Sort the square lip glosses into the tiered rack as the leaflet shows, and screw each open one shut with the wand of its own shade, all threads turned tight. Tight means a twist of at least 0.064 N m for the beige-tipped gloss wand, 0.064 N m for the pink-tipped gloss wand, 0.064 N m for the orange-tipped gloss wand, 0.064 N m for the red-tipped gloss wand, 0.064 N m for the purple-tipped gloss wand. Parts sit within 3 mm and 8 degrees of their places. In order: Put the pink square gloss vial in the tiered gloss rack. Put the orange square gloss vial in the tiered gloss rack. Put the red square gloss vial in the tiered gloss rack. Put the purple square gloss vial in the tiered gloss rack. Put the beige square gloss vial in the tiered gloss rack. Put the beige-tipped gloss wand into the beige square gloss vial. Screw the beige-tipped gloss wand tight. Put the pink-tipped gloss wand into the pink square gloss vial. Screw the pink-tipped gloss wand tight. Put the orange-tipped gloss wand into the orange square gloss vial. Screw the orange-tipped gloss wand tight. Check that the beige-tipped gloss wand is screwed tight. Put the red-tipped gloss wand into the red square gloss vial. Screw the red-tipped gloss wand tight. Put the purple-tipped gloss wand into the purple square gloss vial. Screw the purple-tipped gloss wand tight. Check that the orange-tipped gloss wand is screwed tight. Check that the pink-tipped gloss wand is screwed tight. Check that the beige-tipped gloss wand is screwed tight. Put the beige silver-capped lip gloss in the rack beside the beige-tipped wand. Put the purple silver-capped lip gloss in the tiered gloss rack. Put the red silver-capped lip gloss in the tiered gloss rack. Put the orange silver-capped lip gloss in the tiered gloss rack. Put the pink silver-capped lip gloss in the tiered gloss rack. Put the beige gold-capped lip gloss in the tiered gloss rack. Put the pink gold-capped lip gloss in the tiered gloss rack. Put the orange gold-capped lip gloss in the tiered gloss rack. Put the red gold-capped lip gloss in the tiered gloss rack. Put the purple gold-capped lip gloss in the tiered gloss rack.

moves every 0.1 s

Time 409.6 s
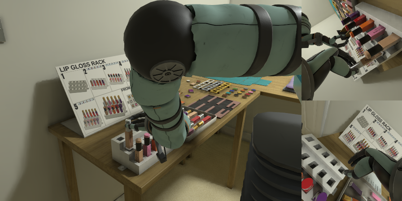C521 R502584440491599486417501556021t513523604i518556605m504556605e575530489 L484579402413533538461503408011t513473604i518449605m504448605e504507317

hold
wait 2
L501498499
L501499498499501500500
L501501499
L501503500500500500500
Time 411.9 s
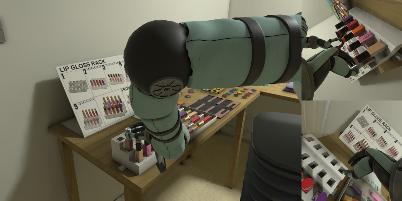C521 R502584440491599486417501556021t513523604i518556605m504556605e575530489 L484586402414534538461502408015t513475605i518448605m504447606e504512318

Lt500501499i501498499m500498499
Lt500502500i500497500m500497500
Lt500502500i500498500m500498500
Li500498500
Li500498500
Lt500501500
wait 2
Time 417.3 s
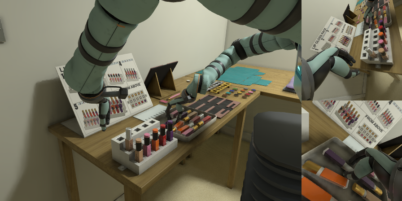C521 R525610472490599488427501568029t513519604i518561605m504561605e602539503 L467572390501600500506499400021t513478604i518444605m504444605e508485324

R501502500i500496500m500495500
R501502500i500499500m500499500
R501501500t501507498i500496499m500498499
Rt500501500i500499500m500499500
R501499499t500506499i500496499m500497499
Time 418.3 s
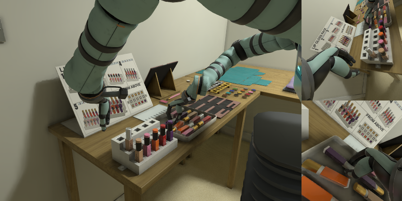C521 R525611472490599488427501568016t513527604i518555605m504555605e602539503 L467572389501600500506499400021t513478604i518444605m504444605e508485325

Rt501516495i499489497m500495498
Rm500495498
Rm500494498
hold
Ri500491497
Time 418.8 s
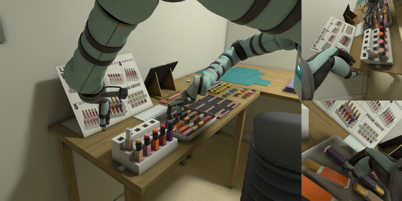C521 R525611472490599488427501568012t513528603i517554605m503554605e602539503 L467573390501600500506499400021t513478604i518444605m504444605e508485325

hold
hold
R501497500
R500495499
R500492499
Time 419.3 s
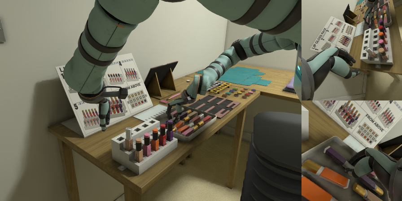C521 R524610472490599488427501568012t513528603i517553604m503554605e602539503 L467573390501600499506499400021t513478604i518444605m504444605e508485325

R500489500501499501500e497493503
R499488500505495501500
R497488500510491500500
R495487501513490501500
R495488500513489501500
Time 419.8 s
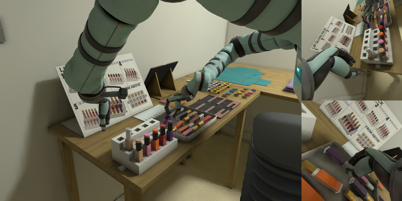C521 R522604473489599503419490557012t513528603i517553604m503554605e600536504 L467572389501600499506499400021t513478604i518444605m504444605e508485324

R495488499513489501500
R496488498514489501500
R496487497514488501500
R496487496513488501500
R496487494513489501500
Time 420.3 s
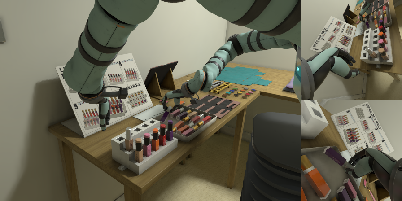C521 R520598473485595526409476533012t513528603i517553604m503554605e597533504 L467573390501600499506499400021t513478604i518444605m504444605e508485324

R496487493513489501500e491493497
R497487493513489501500
R497487493513489501500
R498488493513489501500
R498487492513489501500
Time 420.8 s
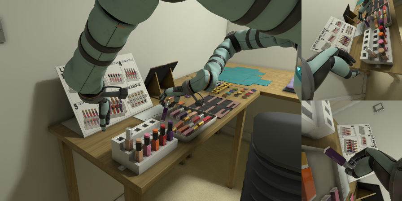C521 R517591469475586545405470505012t513528603i517553604m503554605e594530503 L467573389501600500506499400021t513478604i518444605m504444605e508485324

R499488490513489501500
R499489488513489501500
R499489487513488501500e490493496
R500489487514488501500
R500489487514489501500
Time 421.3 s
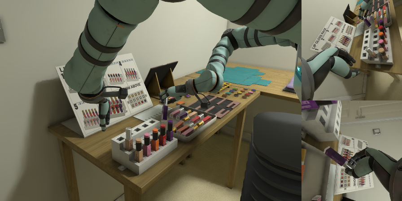C521 R516585463462572559407471476012t513528603i517553604m503553605e590528501 L467572389501600500506499400021t513478604i518444605m504444605e508485324

R500490486513489500500
R500490486513489500500
R500491487513489501500
R501492487513489501500e490492495
R502494486513489501500
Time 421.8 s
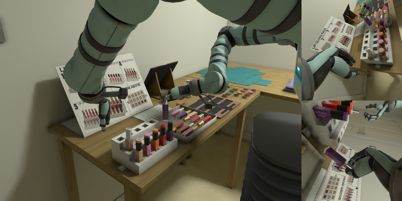C521 R515581456448555565416479450012t513528603i517553604m503553605e585525499 L467572389501600500506499400021t513478604i518444605m504444605e508485324

R502495485513488501500
R503495485513488501500
R503495485513489501500
R503495486513489501500
R503495487512489501500e489490493
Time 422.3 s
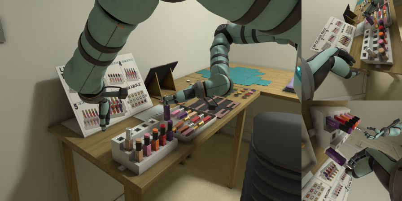C521 R516578448432537564430493429012t513528603i517553604m503553605e581522496 L467573389501600500506499400021t513478604i518444605m504444605e508485324

R502496487511490500500
R502497490508493500500
R502497494505496500500
R501498498503498500500
R501498500
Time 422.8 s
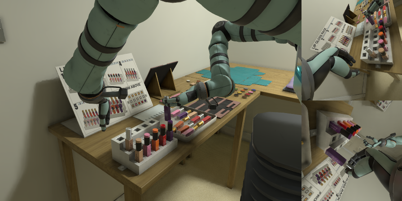C521 R516577444426529561437502422012t513528603i517553604m503553605e577519494 L467573389501600500506500400021t513478604i518444605m504444605e508485324

hold
hold
R499499496500500501500
R498499492501500502500
R495499486502500502500
R492499480503499503500
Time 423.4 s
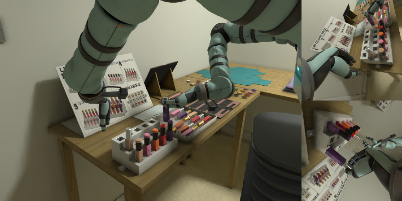C521 R514577441426527561437502422012t513528603i517553604m503553605e575522492 L467572389501600499506499400021t513478604i518444605m504444605e508485324

R490500477503499504500e484511481
R491501478503499504500
R495503485
R499505494501500501500
R500504499
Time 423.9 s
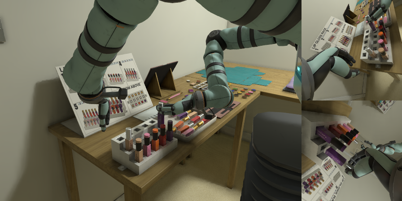C521 R510579432424520562438502422012t513528603i517553604m503553605e569528484 L467573389501600500506500400021t513478604i518444605m504444605e508485324

R501502500
hold
hold
Rt500513496
hold
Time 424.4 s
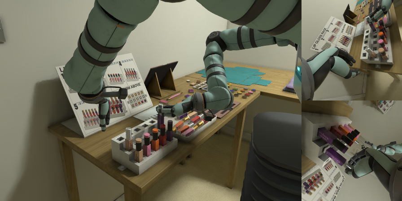C521 R510580432424520561438502422012t513528603i517553604m503553605e569528484 L467573389501600500506500400021t513478604i518444605m504444605e508485324

hold
hold
hold
R502499501
hold
hold
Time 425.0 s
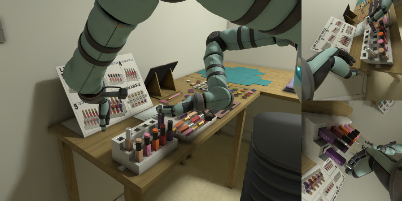C521 R510580432424520561438502422012t513528604i517553604m503553605e570529484 L467573389501600500506500400021t513478604i518444605m504444605e508485324

hold
R501499499500502502500
R501500499499504503500
R501501500
R501502499
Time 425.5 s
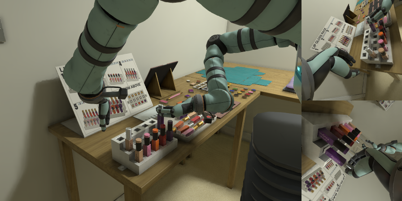C521 R510581432426519564435500424012t513528604i517553604m503553605e570532483 L467573389501600500506500400021t513478604i518444605m504444605e508485324

R502503499
R502503500
hold
hold
hold
R501501500500502501500
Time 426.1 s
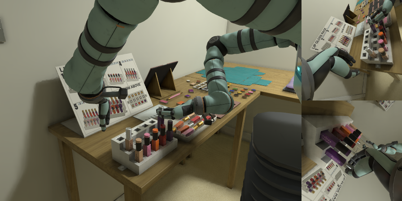C521 R510582432425519564435500424012t513528604i517553604m503553605e570533483 L467573389501600500506500400021t513478604i518444605m504444605e508485324

R500505500501504502500
R500506499e498507494
R501505499
R501503500t501514495i500492498
R502502501
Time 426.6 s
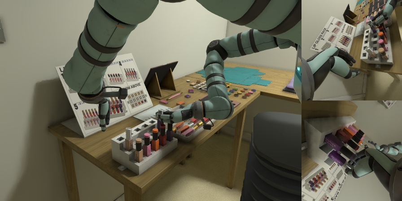C521 R510586431427517567432500426012t513528604i517553604m503554605e570537481 L467573389501600500506500400021t513478604i518444605m504444605e508485324

hold
R501499500
hold
R501499500
Rt501511496i500494498m500496499
Rt500504499i500498500m500499500
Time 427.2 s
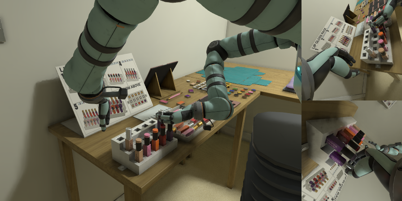C521 R510586432427517567432500426013t513528604i518554605m503554605e570537481 L467573389501600500506500400021t513478604i518444605m504444605e508485324

Rt500499500i500501500m500501500
Rt500499500i500501500
Rt500498500i500501500m500501500
Rt500499500i500501500m500501500
hold
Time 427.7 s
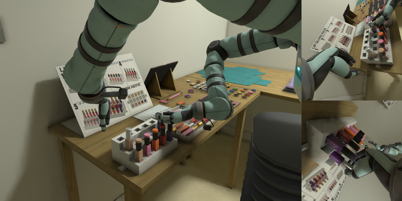C521 R510586432427517567432500426017t513526604i518556605m503556605e570537481 L467573389501600500506500400021t513478604i518444605m504444605e508485324

hold
Rt500496500i500502500m500502500
Rt500495500
Ri500502500m500502500
Rt500497501
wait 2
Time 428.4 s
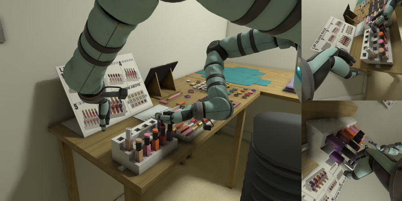C521 R510586432427517567432500426025t512520604i518558605m503558605e570537481 L467573389501600500506500400021t513478604i518444605m504444605e508485324

R501496500
R502492500
R503488499
R503485499499500500500
R505485503496503500500
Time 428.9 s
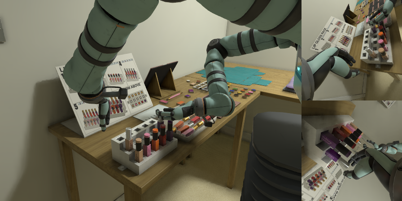C521 R510582431427518566432499426025t512520605i518558605m503558605e570535482 L467573389501600500506500400021t513478604i518444605m504444605e508485324

R508489506492506500500t500502500i500498500m500498500e506501507
R511493510489508500500t501506499m500499500
R513496513486510499500t500502500i500499500m500498500
R514498515485511499500i500499500
R514498515485511500500t500499500
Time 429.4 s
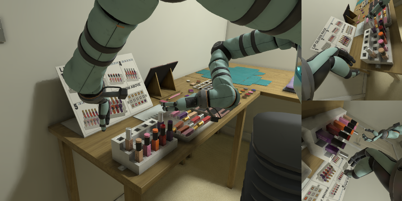C521 R516579437439535571421485440021t513523605i518556605m503556605e578540488 L467573389501600500506500400021t513478604i518444605m504444605e508485324

R514497515486511500500e516510510
R513497515486511500500
R513499515485510499500
R514501515485510499500
R515503516485511500500
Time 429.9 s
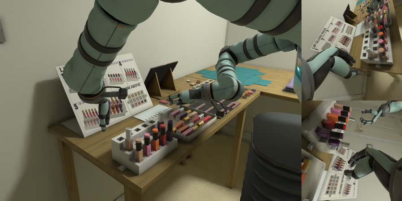C521 R524580446455557569411473464021t513523604i518556605m503556605e588545494 L467573389501600500506500400021t513478604i518444605m504444605e508485324

R515505517486511500500e520506509
R514506517486511499500
R514506517485511499500
R515507517485511499500
R515507518486511499500e520498510
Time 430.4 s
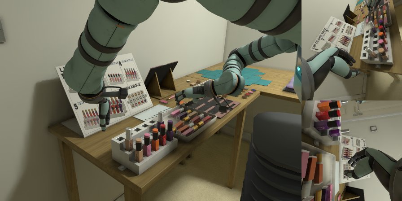C521 R532585455469576557406468492021t513523604i518556605m503556605e601548499 L467573389501600500506500400021t513478604i518444605m504444605e508485324

R515507518486510499500
R514507517485510499500
R515507517485511499500
R515507517485511499500
R515507518485511499500e520488510
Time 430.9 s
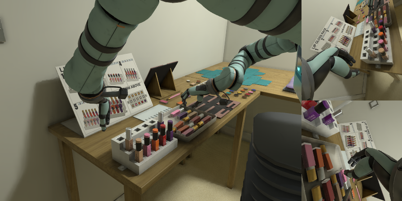C521 R541590465481591538406472521021t513523604i518556605m503556605e614545505 L467572389501600500506500400021t513478604i518444605m504444605e508485324

R515506518486511499500
R515507518486511499500
R515507518485510499500
R515508518485510499500
R516508518485511499500
